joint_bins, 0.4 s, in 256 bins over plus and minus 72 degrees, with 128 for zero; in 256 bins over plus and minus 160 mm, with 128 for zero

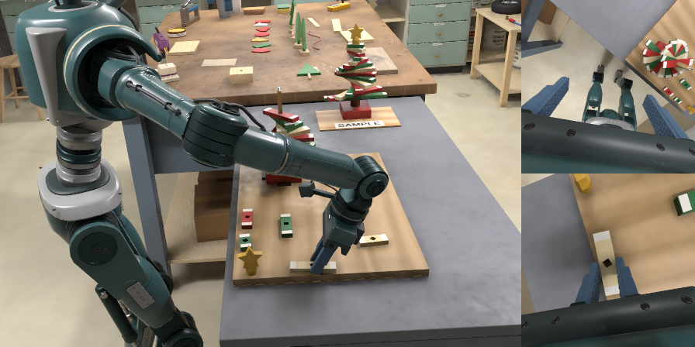R joints 70 79 -98 78 -75 84 -153, 313 -503 37, -37 23 -90, 52 85 0, 23. L joints 113 30 -75 95 -66 114 -107, 401 112 430, 0 0 -100, 0 -100 0, 110. Torso joints 460. Base. Camera -139 -1273 708, 36 81 -47, 90 -44 -7

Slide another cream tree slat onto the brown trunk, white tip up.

136 132 135 142 127 140 144 31 128 128 128 128 128 128 128 255 128 128 128 128
